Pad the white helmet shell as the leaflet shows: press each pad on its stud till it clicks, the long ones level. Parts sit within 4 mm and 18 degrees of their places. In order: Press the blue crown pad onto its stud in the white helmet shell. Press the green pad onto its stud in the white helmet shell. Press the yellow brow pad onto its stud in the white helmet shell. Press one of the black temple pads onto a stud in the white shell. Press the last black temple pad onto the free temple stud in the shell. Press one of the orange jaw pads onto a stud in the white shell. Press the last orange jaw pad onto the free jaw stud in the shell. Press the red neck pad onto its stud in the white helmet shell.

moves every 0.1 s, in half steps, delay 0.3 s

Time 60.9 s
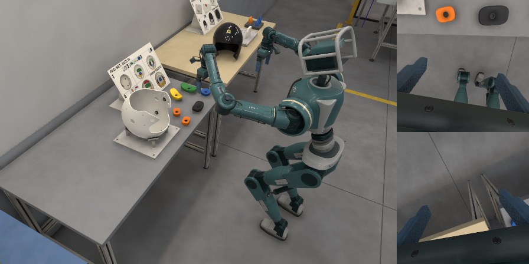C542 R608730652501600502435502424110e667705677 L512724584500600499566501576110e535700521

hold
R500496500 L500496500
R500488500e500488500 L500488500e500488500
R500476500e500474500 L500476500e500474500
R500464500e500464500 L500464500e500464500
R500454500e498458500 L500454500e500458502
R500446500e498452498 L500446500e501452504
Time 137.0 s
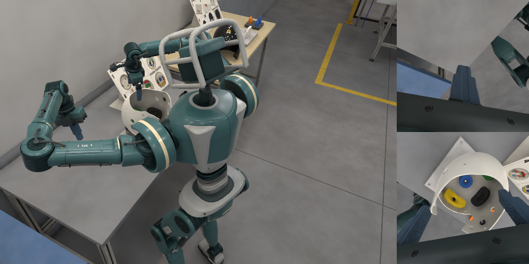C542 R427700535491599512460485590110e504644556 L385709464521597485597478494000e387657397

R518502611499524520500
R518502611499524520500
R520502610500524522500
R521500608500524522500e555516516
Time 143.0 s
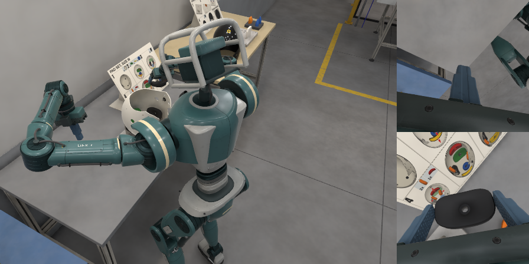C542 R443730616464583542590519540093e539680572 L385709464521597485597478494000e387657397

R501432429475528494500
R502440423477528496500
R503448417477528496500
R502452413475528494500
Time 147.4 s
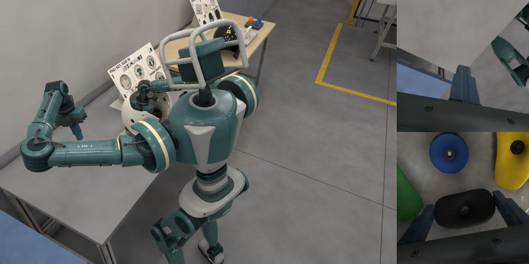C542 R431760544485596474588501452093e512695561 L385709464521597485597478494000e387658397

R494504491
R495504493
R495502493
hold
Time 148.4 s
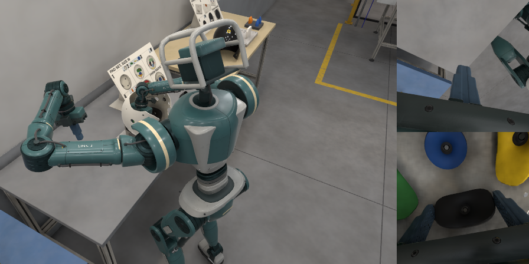C542 R430762541486596475587500452093e510696559 L385709464520597485597478494000e387658397

R497500496500500500514
R497500496500500500508
hold
hold
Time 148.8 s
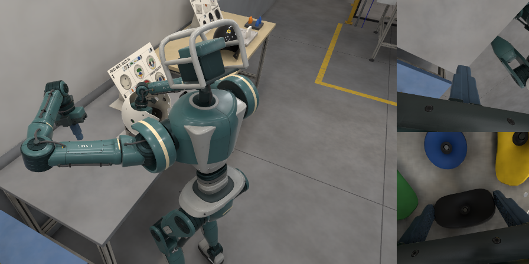C542 R430762541486596474587500452098e510696559 L385709464521597485597478494000e387658397

hold
hold
R508492511502500500500
R516482522504500501500
R521470519510500500500
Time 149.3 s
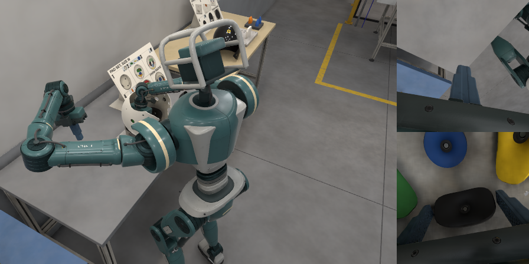C542 R429762541486596474587500452102e510696559 L385709464521597485597478494000e387658397

R524460508516502499500
R527448504520502497500
R532438509517500495500
R537426516513496494500
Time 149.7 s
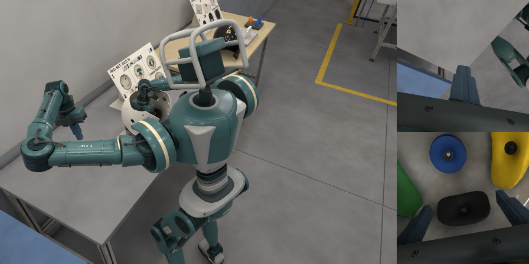C542 R433757544486597479587503451102e513694562 L385709464521597485597478494000e387658397

R540416524511494494500
R538408524509494494500
R535406519505494493500
R529404516503496495500e514446510
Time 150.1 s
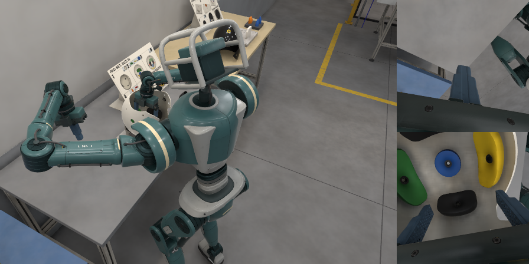C542 R440742547488599491588506453102e517686566 L385709464521597485597478494000e387658397

R523402515502496498482e513446508
R519402515502496500500e511450506
R517412518504492501500e513458504
R519442533509484505500e525470506
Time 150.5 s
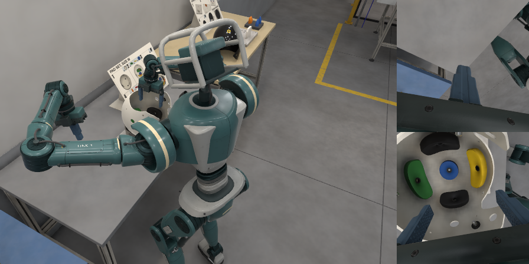C542 R447722551491600495590506456101e521675569 L385709464521597485597478494000e387657397

R524472549514476510500
R528490558518472511500
R528492558520470513500
R528496558518470513500
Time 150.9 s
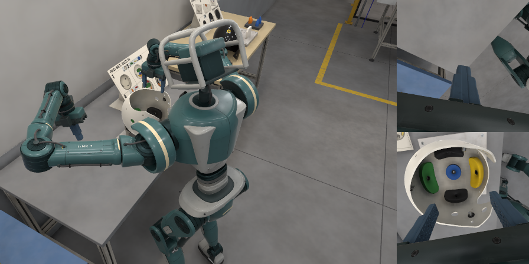C542 R450706557489599499593510465084e525666570 L385709464521597485597478494000e387658397

R528500558518470513500
R528506558518470513500
R526510559518470513500
R523516557518470513500
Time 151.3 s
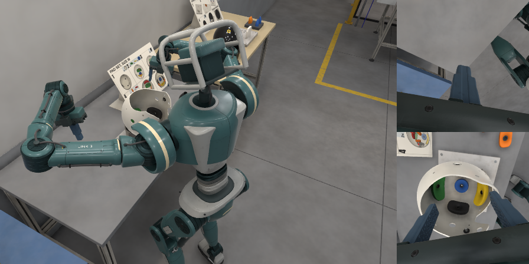C542 R455704570479597509597522488084e537666573 L385709464521597485597478494000e387658397

R523520555520470513500
R525526553520470513500
R523530553518470511500
R520534549518470511500
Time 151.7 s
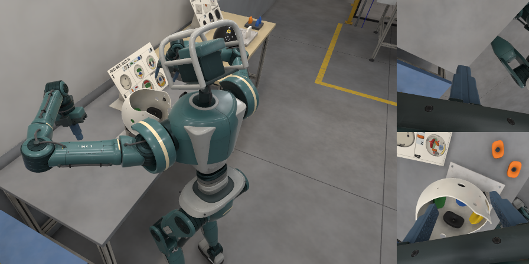C542 R459706581466593516594532513084e551669573 L385709464521597485597478494000e387658397

R520536547518470513500
R519538544518470513500
R519542542518470513500e552510482
R516546536518472513500e544508483
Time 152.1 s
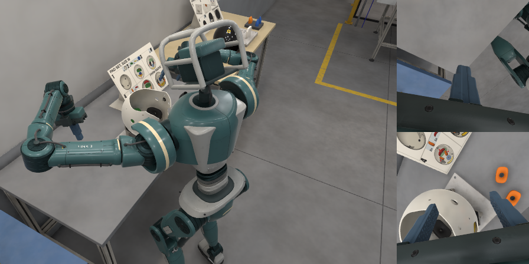C542 R462710590456588519587536535084e563673571 L385709464521597485597478494000e387658397

R515550530518472513500
R512556524518470513500
R510556523521470515500
R509558519520470513500
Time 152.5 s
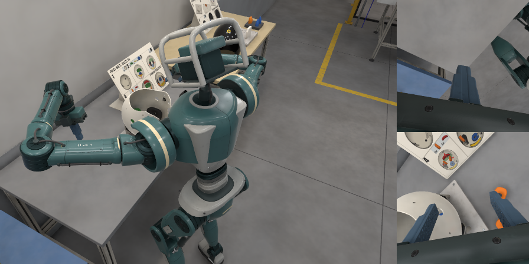C542 R466719599442579519571537560084e574676567 L385709464521597485597478494000e387657397

R506558513518470513500
R504558512518470513500
R506558509518470513500
R503558508518468513500
